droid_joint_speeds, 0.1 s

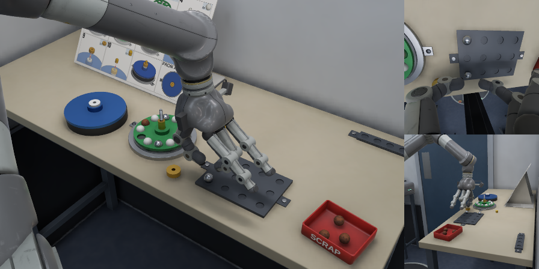R joints -63 54 -64 106 28 66 56, 568 104 50, -1 -18 -98, -5 -98 18, 28, tips 0 -27 158, 30 125 157, 0 24 160, -30 125 157. Torso joints 756. Camera -36 -309 701, 64 46 -61, 58 -81 0

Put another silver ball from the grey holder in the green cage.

[-0.03, 0.00, -0.01, 0.02, 0.04, -0.04, 0.02, 0.82, 0.000, 0.000, 0.000, 0.000, 0.000, 0.000, 0.000, 0.000, 0.000, 0.000, 0.000, 0.000, 0.000]
